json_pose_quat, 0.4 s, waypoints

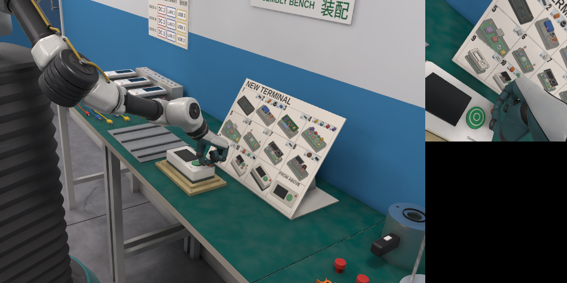R 338 -573 55, 1 0 -100, 94 -35 1, 0, tips 17 40 106, 19 50 107, 6 43 70, -10 40 62, -21 39 56. Base. Camera -566 -1193 625, 75 51 -41, 58 -81 5
{"arm": {"position": [0.338, -0.573, 0.055], "rotation": [0.002, 0.820, 0.572, 0.004], "gripper": 0.000, "thumb": [0.017, 0.040, 0.106], "index": [0.019, 0.050, 0.107], "middle": [0.006, 0.043, 0.070], "ring": [-0.010, 0.040, 0.062], "little": [-0.021, 0.039, 0.056]}, "base": [0.000, 0.000, 0.000]}

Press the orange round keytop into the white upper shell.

{"arm": {"position": [0.336, -0.572, 0.055], "rotation": [0.001, 0.821, 0.571, 0.002], "thumb": [0.018, 0.045, 0.104], "index": [0.020, 0.047, 0.105], "middle": [0.006, 0.043, 0.069], "ring": [-0.010, 0.040, 0.061], "little": [-0.021, 0.039, 0.055]}}
